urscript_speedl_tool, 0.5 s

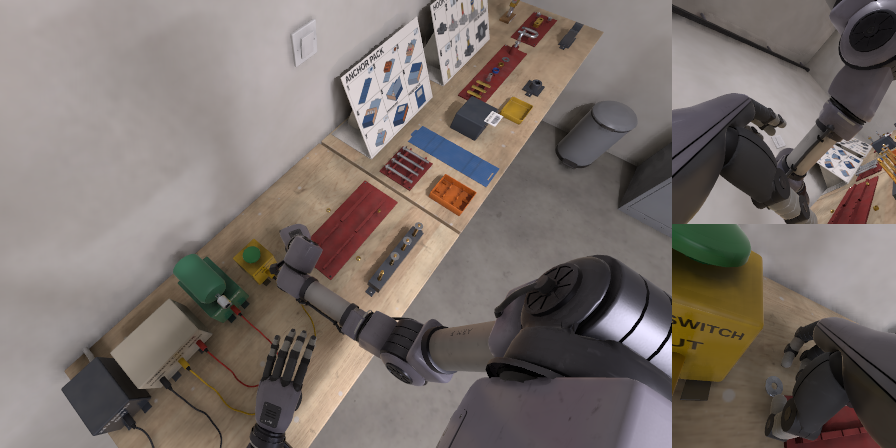R -132 860 350, 0 100 0, -40 0 92, 20, tips 16 22 108, 23 71 109, 5 43 74, -11 40 66, -27 37 59. L -64 675 41, 28 43 86, -13 91 -40, 96, tips 15 12 123, 26 -105 124, 5 -106 125, -16 -106 122, -40 -102 103. Base. Head -52 63. Camera 1669, 0 89 45, 100 0 0

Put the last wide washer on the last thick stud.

speedl(in_tool([0.003, -0.001, 0.020, 0.00, 0.00, 0.00]), a=5) # right
rq_move(203) # right
set_thumb([0.000, 0.000, 0.000]) # right
set_index([0.000, 0.000, 0.000]) # right
set_middle([0.000, 0.000, 0.000]) # right
set_ring([0.000, 0.000, 0.000]) # right
set_little([0.000, 0.000, 0.000]) # right
speedl(in_tool([0.000, 0.000, 0.000, 0.00, 0.00, 0.00]), a=5) # left
rq_move(0) # left
set_thumb([0.000, 0.000, 0.000]) # left
set_index([0.000, 0.000, 0.000]) # left
set_middle([0.000, 0.000, 0.000]) # left
set_ring([0.000, 0.000, 0.000]) # left
set_little([0.000, 0.000, 0.000]) # left
set_base([0.000, 0.000, 0.000])
set_head([0.00, 0.00])
